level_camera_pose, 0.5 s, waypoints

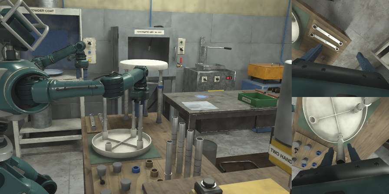R -21 407 1261, 0 100 0, 50 0 87, 44. L -413 314 1682, 0 100 0, -59 0 81, 110. Base. Camera 607, 1 25 97, 100 -2 0
R495602565500600500550500587044 L397578670500600500441500581110 B500500500

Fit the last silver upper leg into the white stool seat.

R495598565500600500550500586044
